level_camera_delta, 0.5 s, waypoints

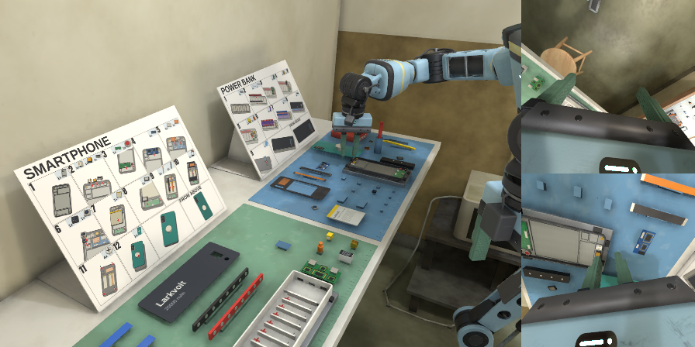R 273 541 1177, 0 100 0, -100 0 8, 24. L 317 377 416, 0 100 0, 8 0 -100, 110. Base. Camera 1418, 0 46 89, 100 0 0

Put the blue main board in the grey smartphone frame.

R440504521500551500500 L500500500 B500500500
